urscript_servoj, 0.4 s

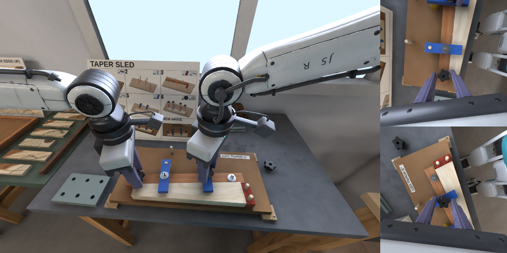R joints 123 17 -114 111 -64 68 23, 363 -38 85, 1 0 -100, -86 51 -1, 43. L joints 112 44 -107 125 102 -80 4, 353 158 66, 0 0 -100, -96 -28 0, 43. Torso joints 325. Base. Camera 153 3 440, 74 3 -67, 3 -100 0
servoj([2.1478, 0.2943, -1.9890, 1.9429, -1.1128, 1.1919, 0.4060]) # right
rq_move(169) # right
servoj([1.9503, 0.7742, -1.8607, 2.1885, 1.7788, -1.3985, 0.0696]) # left
rq_move(168) # left
set_torso([0.325])
set_base([0.000, 0.000, 0.0000])

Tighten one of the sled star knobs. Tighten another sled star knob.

servoj([2.0396, 0.3325, -1.8822, 1.9407, -1.1984, 1.2909, -0.4453]) # right
servoj([1.9894, 0.7596, -1.9080, 2.1840, 1.7957, -1.3692, 0.9562]) # left
rq_move(169) # left
